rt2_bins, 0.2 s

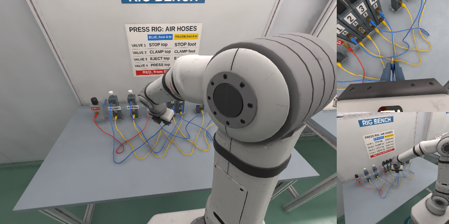R 494 100 961, 32 -27 -91, -63 -77 0, 12. Base. Head -6 40. Camera 9 141 1431, 76 -8 -64, -10 -99 0

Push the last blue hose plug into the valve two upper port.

0 147 128 130 128 128 154 255 128 128 128 128 128
